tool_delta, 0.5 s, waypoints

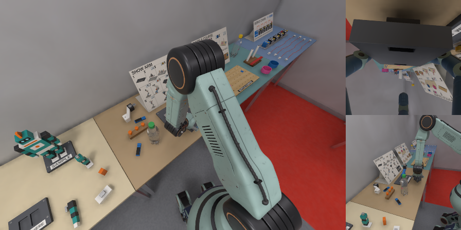R 127 693 463, 47 64 60, -49 -38 79, 96, tips 0 -56 146, 40 26 148, -55 32 147. Base. Camera 780, 0 82 58, 100 0 0

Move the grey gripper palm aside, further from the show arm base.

R423523573499500500485t500509500i492489499m500500500 B500500500
